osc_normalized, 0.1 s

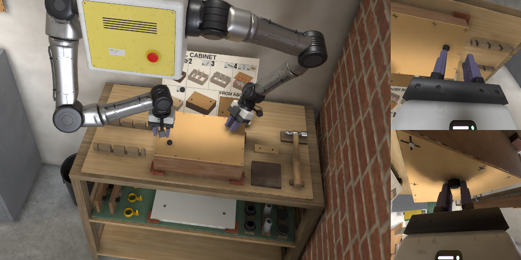R 140 -346 149, -34 41 -84, -77 -64 1, 20. L -10 -76 228, 0 0 -100, 0 100 0, 36. Base. Camera -1106 -268 1416, 69 4 -73, 11 -99 5

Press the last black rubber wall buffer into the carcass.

[-0.001, 0.001, -0.010, 0.000, 0.000, 0.000, 1.00, 0.000, 0.000, 0.000, 0.000, 0.000, 0.000, 0.23, 0.000, 0.000, 0.000]
